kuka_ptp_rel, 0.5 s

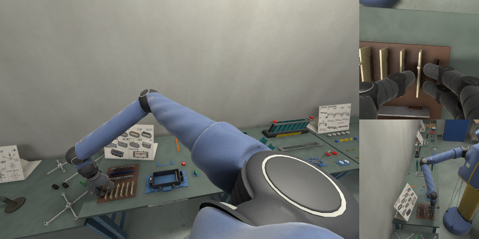R joints 86 10 -115 93 -64 -6 113, 699 73 46, 1 0 -100, 52 85 0, 12, tips 0 -18 176, 15 16 178, -15 17 178. Torso joints 901. Base. Camera 125 -60 875, 61 -52 -59, -65 -76 0

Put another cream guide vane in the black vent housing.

PTP_REL {A1 -0.74, A2 -0.07, A3 -0.27, A4 -0.62, A5 0.44, A6 -0.49, A7 -0.51}
GRIP(11.7)
SET_thumb({thumb_x 0.0, thumb_y -0.6, thumb_z 1.1})
